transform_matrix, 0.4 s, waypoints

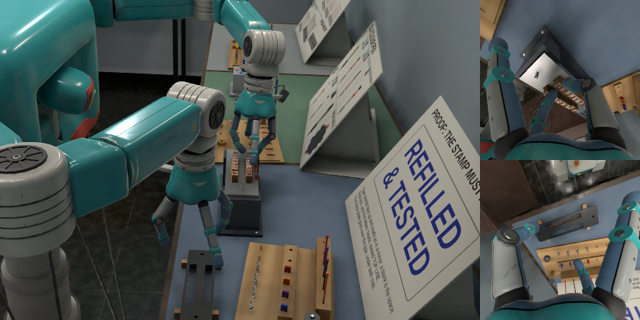R 404 -243 134, 0 0 -100, 86 51 0, 77, tips 0 -48 123, 96 0 109, 0 42 123, -96 0 109. L 471 88 115, -6 -16 -98, 99 11 -8, 15, tips 0 14 123, 89 0 115, 0 -14 123, -86 0 116. Base. Camera 516 -965 678, -5 87 -49, 100 9 5
right matrix: -0.506 0.863 -0.003 0.404 0.863 0.506 0.001 -0.243 0.002 -0.003 -1.000 0.134; gripper: 0.077; thumb: 0.000 -0.048 0.123; index: 0.096 0.000 0.109; middle: 0.000 0.042 0.123; ring: -0.096 0.000 0.109
left matrix: -0.126 0.990 -0.062 0.471 0.980 0.115 -0.164 0.088 -0.155 -0.081 -0.985 0.115; gripper: 0.015; thumb: 0.000 0.014 0.123; index: 0.089 0.000 0.115; middle: 0.000 -0.014 0.123; ring: -0.086 0.000 0.116
base: 0.000 0.000 0.000

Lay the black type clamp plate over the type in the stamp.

right matrix: -0.087 0.996 -0.001 0.411 0.996 0.087 0.000 -0.232 0.000 -0.001 -1.000 0.062; gripper: 0.056; thumb: 0.000 -0.038 0.122; index: 0.095 0.000 0.110; middle: 0.000 0.027 0.120; ring: -0.095 0.000 0.110
left matrix: -0.217 0.975 -0.051 0.457 0.968 0.208 -0.142 0.124 -0.127 -0.080 -0.989 0.139; gripper: 0.016; index: 0.096 0.000 0.109; middle: 0.000 -0.015 0.123; ring: -0.095 0.000 0.109
